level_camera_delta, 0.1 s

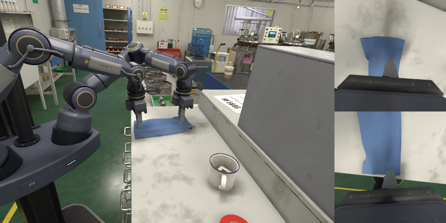R -94 403 701, 8 100 3, 37 0 -93, 0. L 88 402 767, 0 100 0, 37 0 -93, 0. Camera 456, 3 43 90, 100 -6 0

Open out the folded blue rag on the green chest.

R499490544501502497500 L493491541500502500500
